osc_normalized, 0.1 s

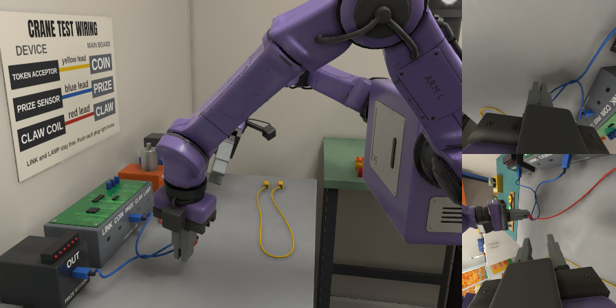R 464 -14 139, 18 75 -64, 24 -66 -71, 32. L 507 163 55, 9 -23 -97, 93 -33 16, 4. Base. Camera 378 843 433, 6 -96 -28, -100 -7 0

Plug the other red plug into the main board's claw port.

[0.000, 0.004, -0.003, 0.000, 0.000, 0.000, 0.31, 0.009, -0.081, 0.025, -0.089, -0.129, -0.182, 1.00, 0.000, 0.000, 0.000]
